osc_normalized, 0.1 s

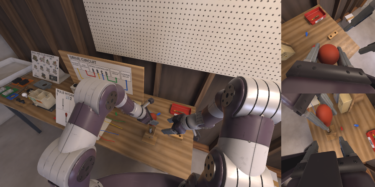R 384 -152 275, 33 53 -78, 85 -53 0, 72. L 442 -81 260, 22 -61 -76, -94 -33 0, 55. Base. Camera 24 -1 882, 72 0 -70, 0 -100 0

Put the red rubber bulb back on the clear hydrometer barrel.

[0.000, 0.000, 0.000, 0.000, 0.000, 0.000, -0.53, 0.000, 0.000, -0.005, -0.004, 0.004, 0.002, -1.00, 0.000, 0.000, 0.000]
